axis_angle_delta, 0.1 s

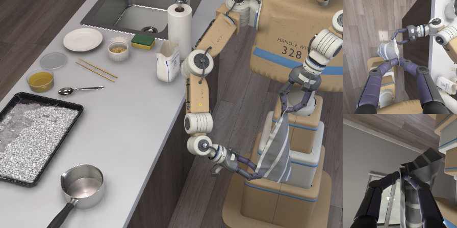R 479 -85 943, -18 83 -53, -94 -30 -16, 0, tips 0 -7 147, 0 9 148. L 401 -39 1196, 24 -32 -92, -1 -94 33, 0, tips 0 4 147, 0 -8 146. Camera 1513 -11 2239, -66 -24 -71, -32 95 -2

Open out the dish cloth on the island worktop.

right position: 2.2 -3.4 -0.2; rotation: 0.00 -0.97 -0.25 9.0; thumb: 0.0 3.4 -2.4; index: 0.0 -4.7 -3.7
left position: -0.8 -2.0 -1.8; rotation: -0.66 -0.66 -0.36 7.0; thumb: 0.0 -3.4 -2.4; index: 0.0 4.4 -3.3
